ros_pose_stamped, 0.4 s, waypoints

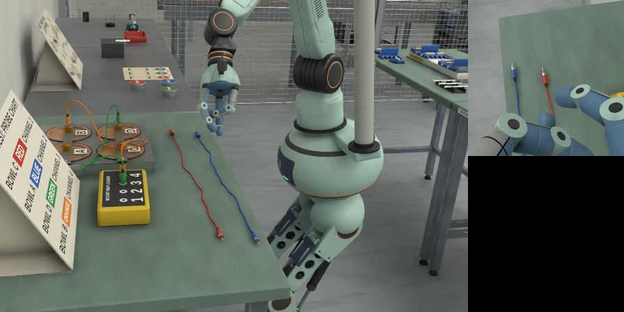R 360 380 238, 11 62 -78, 78 -54 -32, 26, tips 0 28 103, 15 9 146, -15 9 146. Base. Camera 641 1574 689, -24 -89 -39, -97 24 5
pose: {position: {x: 0.3604, y: 0.3801, z: 0.2376}, orientation: {x: -0.856, y: -0.396, z: -0.189, w: 0.273}}
gripper: {position: 0.0263}
thumb: {thumb_x: 0.0000, thumb_y: 0.0283, thumb_z: 0.1026}
index: {index_x: 0.0154, index_y: 0.0087, index_z: 0.1464}
middle: {middle_x: -0.0150, middle_y: 0.0088, middle_z: 0.1464}
base: {forward: 0.0000, left: 0.0000, turn_left: 0.000}

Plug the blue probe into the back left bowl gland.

pose: {position: {x: 0.3134, y: 0.4177, z: 0.1863}, orientation: {x: -0.912, y: -0.210, z: -0.099, w: 0.339}}
gripper: {position: 0.0266}
thumb: {thumb_x: 0.0000, thumb_y: 0.0283, thumb_z: 0.1021}
index: {index_x: 0.0154, index_y: 0.0086, index_z: 0.1461}
middle: {middle_x: -0.0150, middle_y: 0.0090, middle_z: 0.1461}
base: {forward: -0.0001, left: 0.0002, turn_left: 0.000}
